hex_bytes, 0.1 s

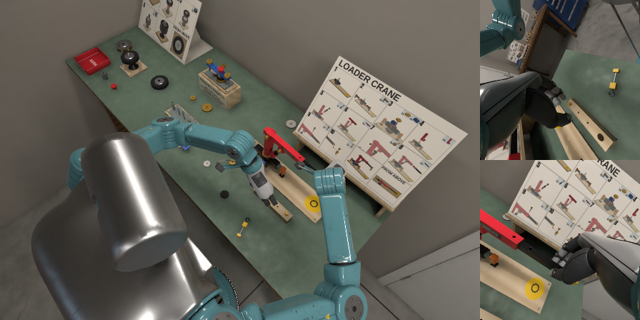R 267 844 448, -11 98 15, 75 -1 66, 8, tips 15 34 124, 24 57 125, 7 58 125. L 82 896 419, 22 96 19, -52 -6 85, 30, tips 15 -24 124, 23 -69 126, 6 -69 126. Base. Camera 1043, 0 85 52, 100 0 0

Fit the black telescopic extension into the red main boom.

8418008097F48117F1FFF800800800800800800800800800800800800800800800B07800800800800800800800800800800800800
